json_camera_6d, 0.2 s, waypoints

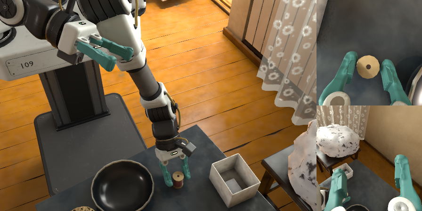R -69 -82 532, 88 47 -6, -23 33 -92, 72. L 51 192 841, 23 95 21, -92 29 -27, 35. Camera 1277, -1 -69 -72
{"right": {"position": [-0.069, -0.082, 0.532], "rotation": [0.407, -0.823, -0.397, -0.234, 0.327, -0.916], "gripper": 0.072}, "left": {"position": [0.051, 0.192, 0.841], "rotation": [0.315, 0.133, -0.940, -0.920, 0.286, -0.267], "gripper": 0.035}}

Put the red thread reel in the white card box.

{"right": {"position": [-0.068, -0.082, 0.532], "rotation": [0.406, -0.823, -0.397, -0.234, 0.326, -0.916], "gripper": 0.072}, "left": {"position": [0.050, 0.189, 0.839], "rotation": [0.309, 0.129, -0.942, -0.920, 0.292, -0.262], "gripper": 0.020}}
